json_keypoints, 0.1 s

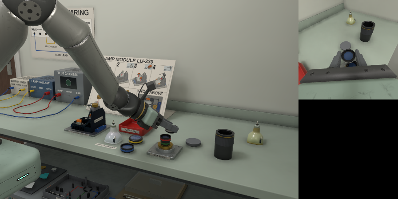R 473 449 86, 61 61 -51, 71 -70 0, 41. Base. Camera 775 -349 405, -42 87 -26, 90 44 2
{"arm": {"points": [400.7, 375.9, 147.4, 452.0, 470.3, 85.9, 495.0, 427.5, 86.0]}, "base": [0.0, 0.0, 0.000]}

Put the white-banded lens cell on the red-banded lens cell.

{"arm": {"points": [391.7, 355.2, 147.1, 446.6, 445.8, 85.5, 482.2, 410.4, 85.5]}, "base": [-0.1, 0.0, 0.000]}
